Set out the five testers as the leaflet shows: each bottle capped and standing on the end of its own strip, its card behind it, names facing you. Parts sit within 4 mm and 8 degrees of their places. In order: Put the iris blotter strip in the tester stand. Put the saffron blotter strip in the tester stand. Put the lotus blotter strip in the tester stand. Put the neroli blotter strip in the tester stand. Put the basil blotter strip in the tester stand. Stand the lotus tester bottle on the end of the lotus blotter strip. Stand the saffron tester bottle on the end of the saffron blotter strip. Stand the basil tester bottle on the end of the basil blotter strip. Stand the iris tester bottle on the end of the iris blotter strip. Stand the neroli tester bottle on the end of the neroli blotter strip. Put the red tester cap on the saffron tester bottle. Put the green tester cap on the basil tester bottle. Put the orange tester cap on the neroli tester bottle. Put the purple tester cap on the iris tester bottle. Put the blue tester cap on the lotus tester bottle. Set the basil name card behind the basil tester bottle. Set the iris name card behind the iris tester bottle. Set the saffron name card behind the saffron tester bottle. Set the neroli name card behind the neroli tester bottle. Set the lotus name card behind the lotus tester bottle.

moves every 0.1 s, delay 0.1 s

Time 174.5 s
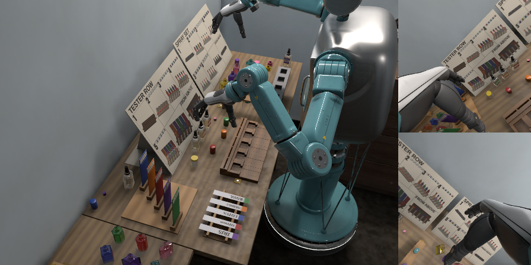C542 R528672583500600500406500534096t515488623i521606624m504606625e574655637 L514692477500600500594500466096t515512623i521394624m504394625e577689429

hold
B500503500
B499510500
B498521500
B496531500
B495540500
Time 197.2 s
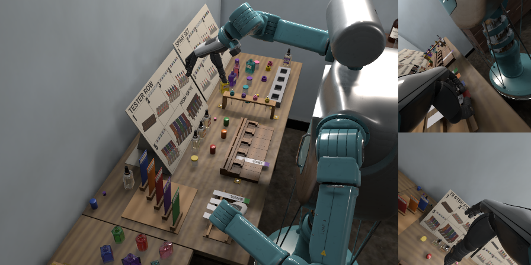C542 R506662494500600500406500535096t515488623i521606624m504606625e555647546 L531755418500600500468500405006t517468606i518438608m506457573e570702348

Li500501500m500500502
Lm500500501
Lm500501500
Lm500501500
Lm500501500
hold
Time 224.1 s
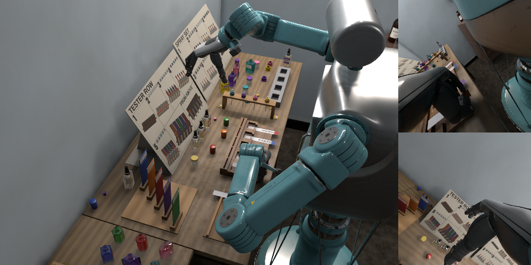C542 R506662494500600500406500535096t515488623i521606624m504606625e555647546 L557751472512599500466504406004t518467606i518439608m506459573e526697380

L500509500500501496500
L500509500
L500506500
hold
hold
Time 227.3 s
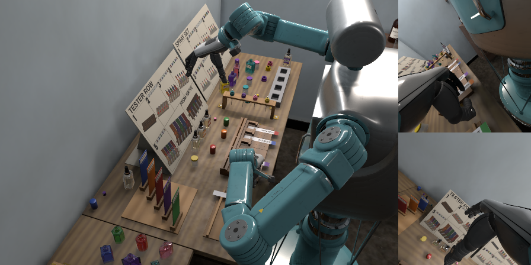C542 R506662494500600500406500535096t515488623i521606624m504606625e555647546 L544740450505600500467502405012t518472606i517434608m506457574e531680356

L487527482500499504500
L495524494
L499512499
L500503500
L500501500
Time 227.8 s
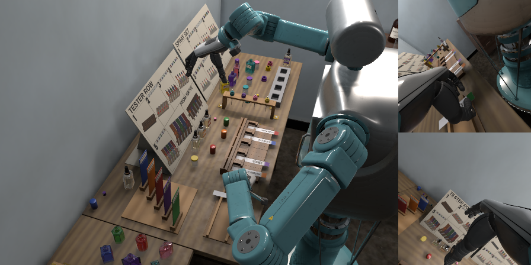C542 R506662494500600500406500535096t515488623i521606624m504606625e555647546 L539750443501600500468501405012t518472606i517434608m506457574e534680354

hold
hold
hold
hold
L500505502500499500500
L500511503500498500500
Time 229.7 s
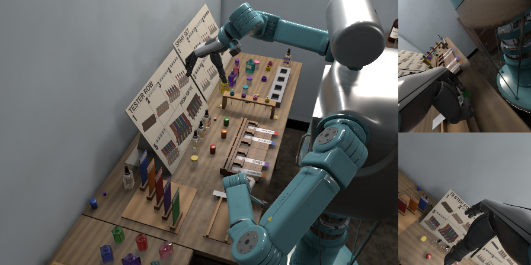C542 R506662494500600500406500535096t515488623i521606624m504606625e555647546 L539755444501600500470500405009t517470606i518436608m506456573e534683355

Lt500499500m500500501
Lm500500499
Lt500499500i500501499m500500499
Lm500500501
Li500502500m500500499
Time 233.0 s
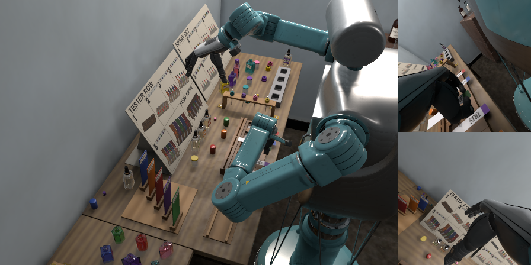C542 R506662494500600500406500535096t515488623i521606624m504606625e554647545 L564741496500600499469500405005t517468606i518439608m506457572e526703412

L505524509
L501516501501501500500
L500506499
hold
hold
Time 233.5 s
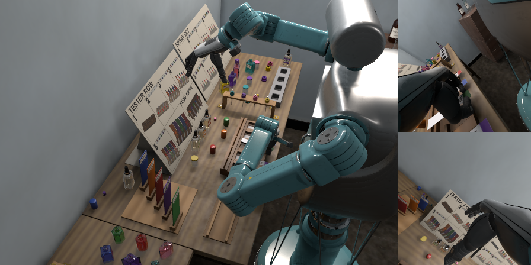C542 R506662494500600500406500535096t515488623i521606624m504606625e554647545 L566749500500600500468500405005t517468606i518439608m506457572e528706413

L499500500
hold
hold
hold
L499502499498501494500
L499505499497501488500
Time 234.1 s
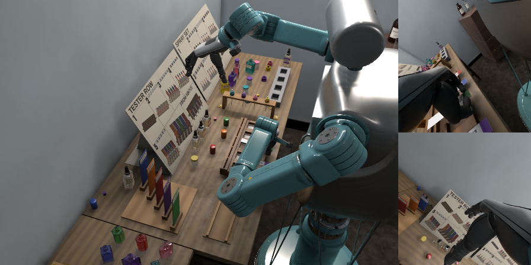C542 R506662494500600500406500535096t515488623i521606624m504606625e554647545 L566750500504600499468500405005t517468606i518439608m506457572e528706412

L499507500498501489500
L500508500499500493500
L500509500500500497500
L500510499
L500507500
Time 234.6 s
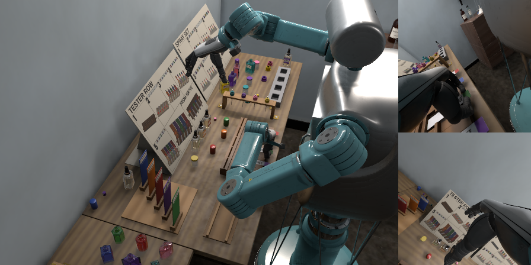C542 R506662494500600500406500535096t515488623i521606624m504606625e554647545 L566754500515599497467502406005t517468606i518439608m506457572e529706411

hold
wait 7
Lt500501500i500499500
Lt500502500i500498500
Lt500503500i500497500
Lt500504500i500496500
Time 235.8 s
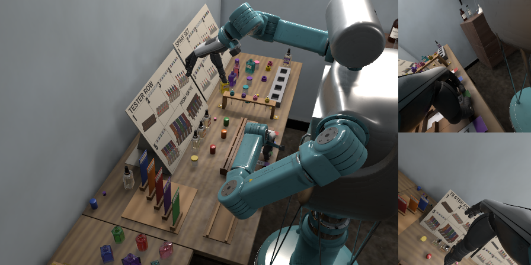C542 R506662494500600500406500535096t515488623i521606624m504606625e554647545 L566755500515599497467502406006t517469606i518439608m506457572e529707411

Li499496500m500500501
hold
Lm500499502
hold
L500501499
hold
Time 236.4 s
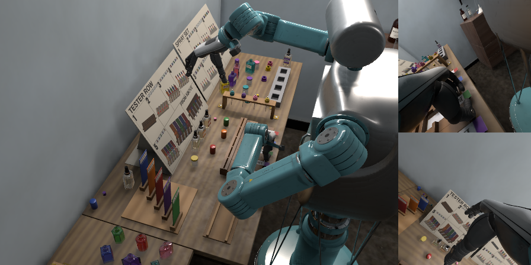C542 R506662494500600500406500535096t515488623i521606624m504606625e554647545 L566755500515599497467502406013t517473606i517434608m506457574e529707411

hold
hold
L500490500
L499473499
L499462499
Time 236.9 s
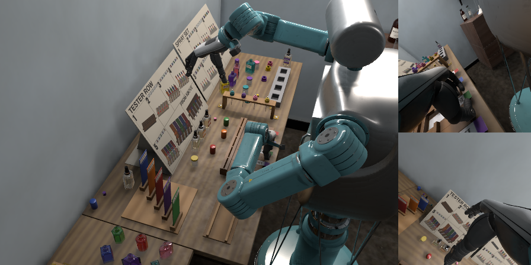C542 R506662494500600500406500535096t515488623i521606624m504606625e554647545 L566752500515599497467502406013t517473606i517434608m506456574e528706411

L500459500
L501468501
L500484500
L500496500
hold
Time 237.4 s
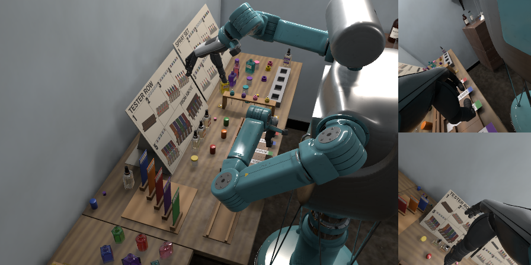C542 R506662494500600500406500535096t515488623i521606624m504606625e554647546 L566737500515599497467502406013t517473606i517434608m506456574e524701413

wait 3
Lt500502504i500496506m499500504
Lt501512514i499485515m499495523
Lt500525518i501471517m498472544
Lt499533512i503467509m499448544
Lt499527504i506478501m500449527
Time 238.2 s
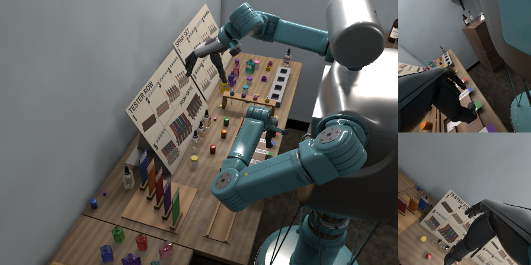C542 R506662494500600500406500535096t515488623i521606624m504606625e554647545 L566737500515599497467502406049t518490623i517410626m504443610e524701413

Lt498515499i506490498m503466507
Lt498506498m502482500
hold
hold
hold
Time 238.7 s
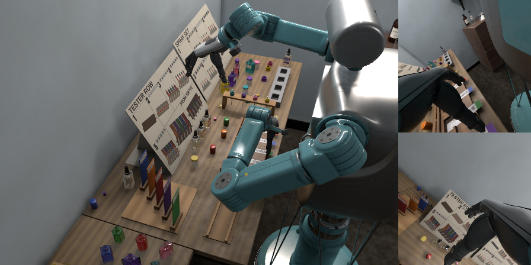C542 R506662494500600500406500535096t515488623i521606624m504606625e554647545 L566737500515599497467502406096t515511623i523397625m506395625e524701413

Lt500501500
hold
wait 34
R506504517500499500500e509498519 L500483499t500492501i501502500m500503500
R513509534e520496539 L498466499t500486501i501508500m500509500
R518512545500498500500e530492550 L494454499t500484501i500510500m500512500
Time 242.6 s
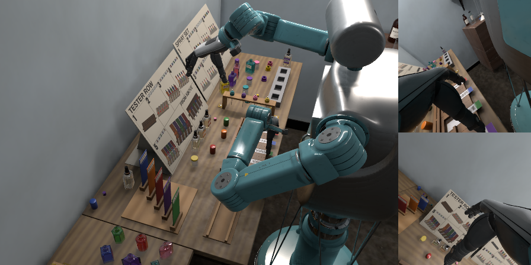C542 R507663496500600501406500534096t515488623i521606624m504606625e556647548 L566734499515599498467503406096t515511623i523398626m506394625e523700413

R520513548500497500500e538489552 L488452497t500486500i500507499m500512500
R521513550e544493551 L477454493499497501500t500487500i500508499m500512500
R522513551499498499500 L468460491500492502500t500487500i500511500m500512500
R522514551499497499500 L459474489500488502500t500494500i500512500m500512500
R522514550500497499500 L453487487500486503500t500496500i500511500m500511500
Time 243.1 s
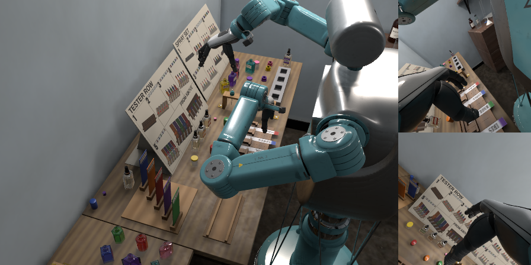C542 R518671525499600500405499530096t515488623i521606624m504606625e580647579 L555709496513599499475502403056t515486624i524416626m506415625e514686410

R522514549500498500500 L450495485500486503500t500497500i500505500m500505500
R522514549500498500500 L450499485500486503500i500504500m500504500
R522515550500498499500 L449501485500487503500t500501500i500501500m500501500
R522515550500497499500 L449502486500486504500t500499500i500502500m500502500
R521515550 L452501486499485504500i500501500
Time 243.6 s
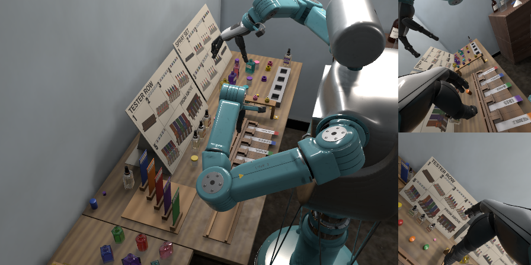C542 R529678549499600500403500526096t515488623i521606624m504606625e603653590 L531707489508600502497502400045t515483624i524424626m506424625e513683398

R521514549500498500500 L454500486498483504500t500498500i500502500
R522513549500498500500 L455500487498482504500t500498500m500501500
R522513549500497500500 L456500487499482504500t500499500i500499500m501500500
R522516549 L457500488499482505500i500499500m501500500e499492491
R520520545501498500500 L457500488498482505500m500499500
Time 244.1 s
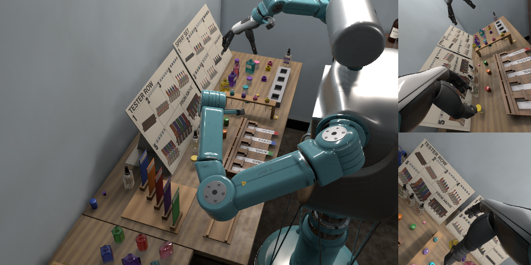C542 R540685575500600500402500521096t515488623i521606624m504606625e630655593 L506708482501600501528501404042t515482624i524426626m506425625e514680389

R515527533501498500500 L457500488498482504500
R508531519500498500500 L456500487498482504500
R503522508 L456500488498482504500
R501508503 L456500489497482504500
L455500488497482503500
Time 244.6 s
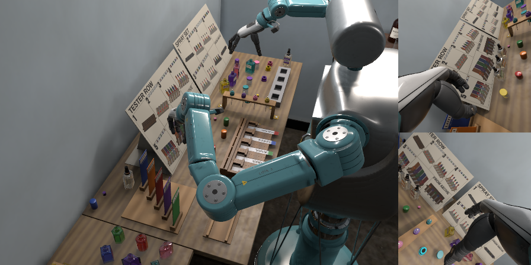C542 R546698590500600500402500518096t515488623i521606624m504606625e642654592 L480708474494600496560500420042t515482624i524425626m506424625e513677389

L455500488496481503500
L455500488496482503500m500501500
L456500489496482503500
L457502489496482503500
L459506490496482503500
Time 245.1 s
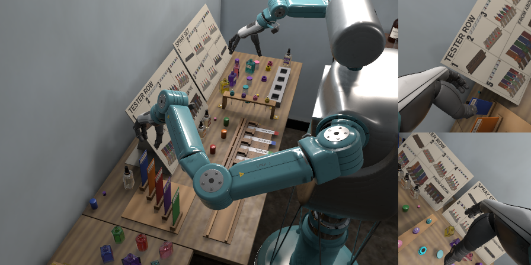C542 R546698590500600500402500518096t515488623i521606624m504606625e642654592 L459708468493599488582498442042t515482624i524425626m506425625e511674395

L465512491496482503500
L473518493496482503500
L480526496496482503500e501502524
L486531498496483503500
L493532500497486502500
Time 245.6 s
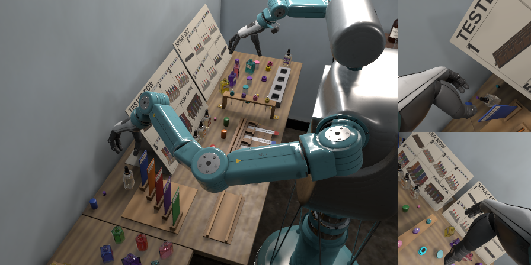C542 R546698590500600500402500518096t515488623i521606624m504606625e642654592 L442715463495598478596499473042t515482624i524425626m506425625e510673407

L498529501498489502500
L500519501499494501500
L499507501
L499502500
hold
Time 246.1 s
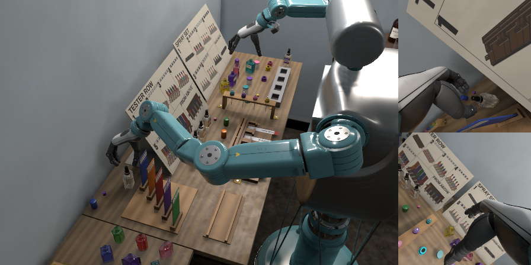C542 R546698590500600500402500518096t515488623i521606624m504606625e642654592 L440727463497597474599500489042t515482624i524425626m506425625e511677415

hold
L501500500
hold
hold
hold
L499513499
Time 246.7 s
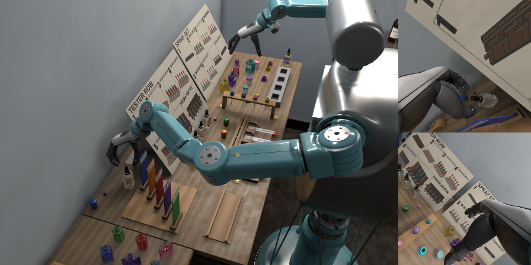C542 R546698590500600500402500518096t515488623i521606624m504606625e642654592 L440727463497597475599500489042t515482624i524425626m506425625e511677415

L499525499500501500500
L500531500
L499529500
L499524500
L500517500500500501500
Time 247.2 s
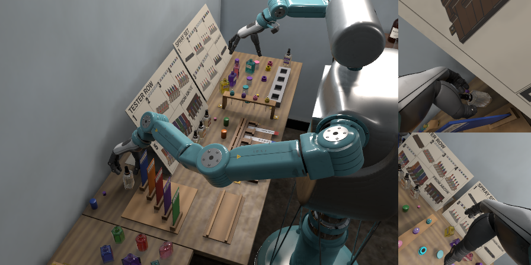C542 R546698590500600500402500518096t515488623i521606624m504606625e642654592 L439740462497597474599500488042t515482624i524425626m506425625e514682418

L500509500
hold
hold
Lt500498500i500503500m500503500
Lt500495500i500505500m500505500
Li500505500m500505500
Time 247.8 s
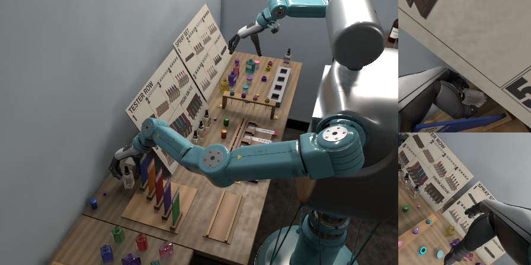C542 R546698590500600500402500518096t515488623i521606624m504606625e642654592 L439743463496597474599501488040t515481624i524426626m506427625e514683419

Lt500496500i500505500m500505500
Lt500496500i500505500m500505500
Lt500496500i500506500m500505500
Lt500496500i500506500m500505500
Lt500496500i500506500m500505500
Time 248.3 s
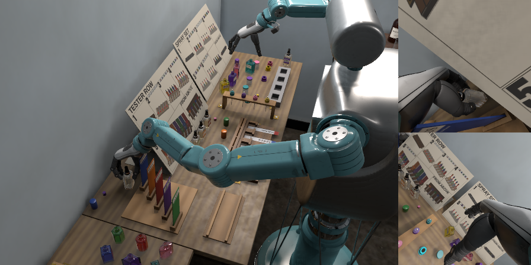C542 R546698590500600500402500518096t515488623i521606624m504606625e642654592 L439743463496597474599501488025t516475624i524435626m506434625e514683419

Lt499500500i500501500m500501500
Lt500492498i499504498m500503498
Lt501483495i499507497m500506497
Lt502478493i499510497m499509496
Lt502480494
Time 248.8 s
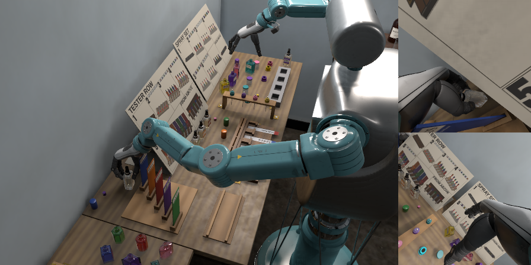C542 R546698590500600500402500518096t515488623i521606624m504606625e642654592 L439743463496597474599501488021t515473624i524437625m507436625e514683419

Lt502480494i498511497m499510496
hold
hold
L500485500500505500500
L501469500500510500500
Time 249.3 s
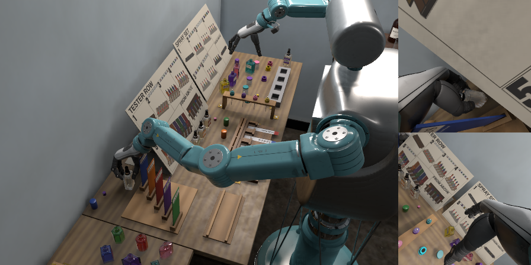C542 R546698590500600500402500518096t515488623i521606624m504606625e642654592 L439743463496597474599501488021t515472624i523437625m506437625e514683419

L500459500500514500500e490483474
L500458500500518499500
L500458500500520499500
L501459500500520500500
L503462500500519500500
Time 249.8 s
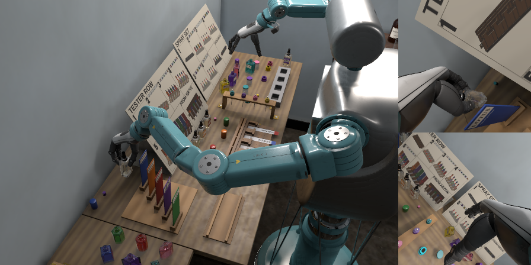C542 R546698590500600500402500518096t515488623i521606624m504606625e642654592 L439723463490597476592500461021t515472624i523437625m506437625e510676406

L505464502500519500500
L509468504500519499500
L512470505500519499500
L515475507500519500500
L517478509500519500500
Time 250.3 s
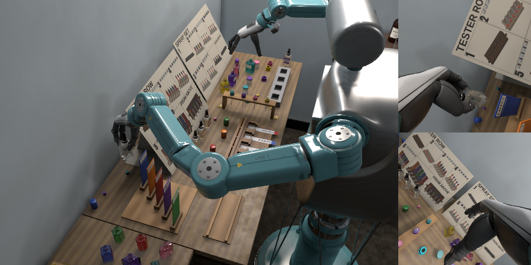C542 R546698590500600500402500518096t515488623i521606624m504606625e642654592 L443704464481596482570500429021t515472624i523437625m506437625e509669397

L522483511500520499500
L526487512500520499500e501494490
L529492514500519500500
L531496516500519500500
L533499518500519499500
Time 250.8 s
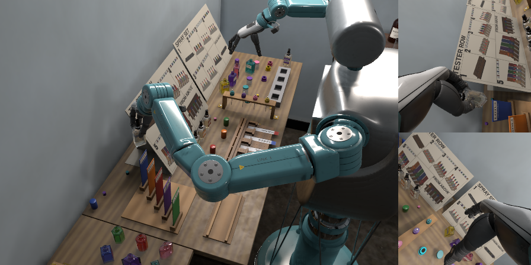C542 R546698590500600500402500518096t515488623i521606624m504606625e642654592 L456697471475596489541500409021t515472624i523437625m506437625e509667393

L535500519500519499500
L536500518500520499500
L536499517500520499500
L536498518500519500500
L536499518500519500500
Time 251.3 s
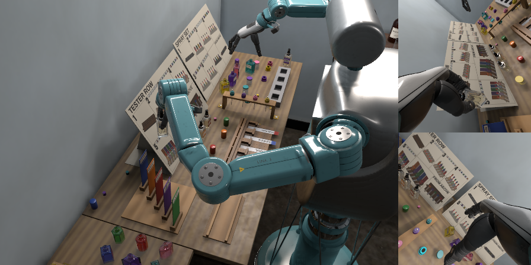C542 R546698590500600500402500518096t515488623i521606624m504606625e642654592 L473696480474597498509500400021t515472624i523437625m506437625e510669394

L536500519500519499500
L537499519500520499500
L537499519500520500500
L537500520500519500500
L537502519500519499500
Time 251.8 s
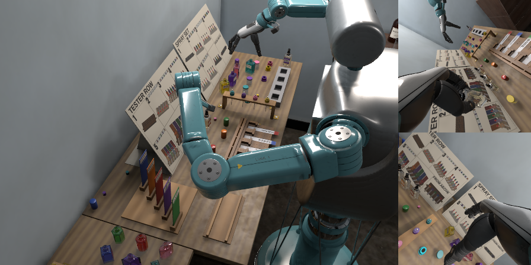C542 R546698590500600500402500518096t515488623i521606624m504606625e642654592 L494696492475596508470500405021t515472624i523437625m506437625e509671401

L536502518500520499500
L536501519500520500500e500499520
L536499520500519500500
L535498520500519500500
L535500519500519499500
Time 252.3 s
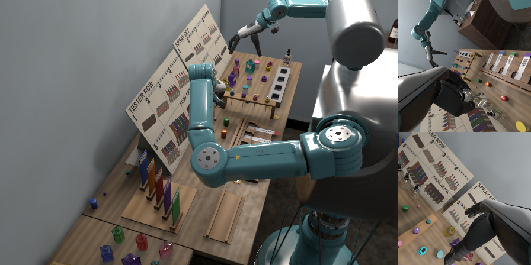C542 R546698590500600500402500518096t515488623i521606624m504606625e642654592 L511696502479597515441500419021t515472624i523437625m506437625e509671410

L535500519500519499500
L535500519500520500500
L534501518500520500500t501480494m500508497
L532503518500519500500
L529507516500519500500
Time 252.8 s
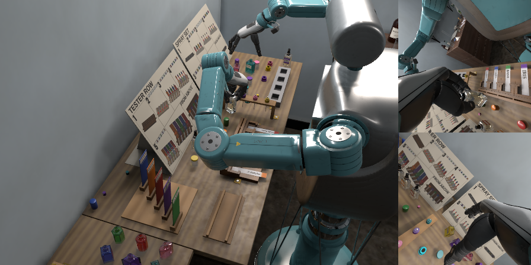C542 R546698590500600500402500518096t515488623i521606624m504606625e642654592 L532697513487597522414500448021t515472624i523437625m506437625e513672428

L526510514500519500500
L522514511500519500500
L518518510500519500500e510500520
L515524508500520500500e508495518
L511527507500520500500e507492516
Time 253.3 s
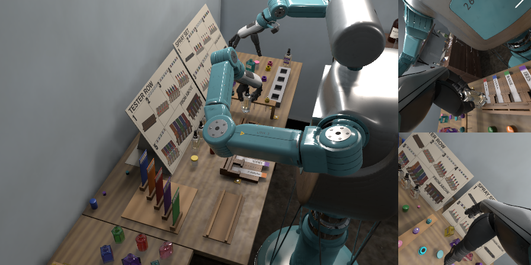C542 R546698590500600500402500518096t515488623i521606624m504606625e642654592 L544704520495597525402500482021t515472624i523437625m506437625e518672440

L508531505500519500500e508494516
L505534503500519500500e510497517
L502538501500519500500e513502518
L500539501501519500500e516508519
L499536501501515500500e517513518
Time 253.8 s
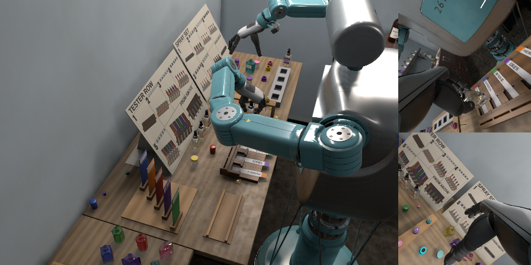C542 R546698590500600500402500518096t515488623i521606624m504606625e642654592 L547721522504597525401500514021t515472624i523437625m506437625e523671448

L499531501500511500500e516512515
L500518500e510506509
L500506499500502501500e503501502
L499500499
hold
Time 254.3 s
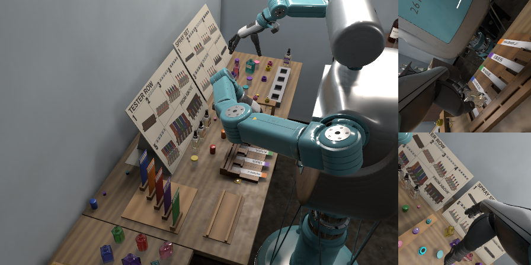C542 R546698590500600500402500518096t515488623i521606624m504606625e642654592 L547733522508597524405500531021t515472624i523437625m506437625e529676453

hold
hold
hold
L500506499499500500500
L499512498498500500500
